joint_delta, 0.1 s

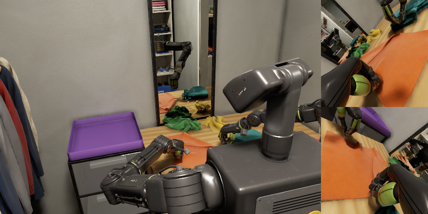R joints 93 44 -114 85 97 -22 -9, 604 -176 881, 17 6 -98, 70 70 17, 0, tips 15 41 123, 21 54 125, 4 55 125, -13 55 122, -29 58 110. L joints 57 34 -67 89 50 -42 12, 595 75 857, 23 -12 -97, -73 63 -25, 0, tips 15 -48 122, 22 -52 125, 5 -49 124, -13 -52 122, -28 -55 110. Torso joints 401. Base. Camera -396 346 1580, 90 -17 -40, -22 -97 -6

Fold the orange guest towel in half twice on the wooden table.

R496529495578244520791523t500488502i500511501m500510501r501510500l501507499 L473514520550422474591513t500515502i500492500m500492500r500492500l499492500 T505 B500500500
